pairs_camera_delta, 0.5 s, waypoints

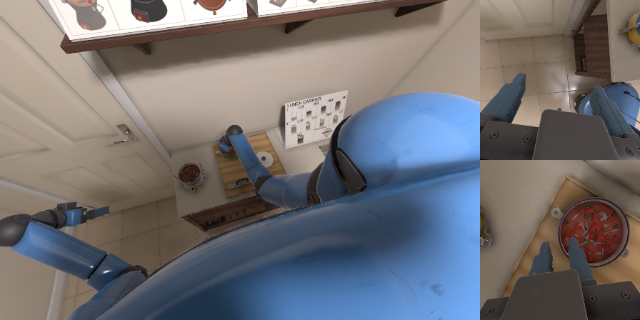R -93 -62 989, -30 30 90, 53 -74 42, 26. L -575 196 645, -1 8 100, 100 -1 1, 94. Base. Camera 935, 0 -50 -87

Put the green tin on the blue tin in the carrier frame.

R: position x=-7 y=+19 z=+44 rotation rx=+0.1 ry=-0.2 rz=-0.4 | L: position x=+0 y=+0 z=+0 | base forward=+0 left=+0 turn_left=+0.0
